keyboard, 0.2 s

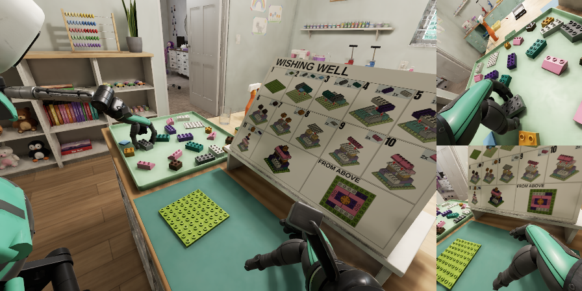R 109 329 232, -49 72 50, 72 0 70, 96, tips 15 -12 123, 21 106 124, 4 106 125, -13 107 122, -28 104 102. L -275 371 679, 0 100 0, -64 0 -77, 45, tips 15 -17 125, 24 -77 125, 6 -77 126, -10 -40 66, -21 -39 60. Camera 393, 2 48 88, 100 -4 0

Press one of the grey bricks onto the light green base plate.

-
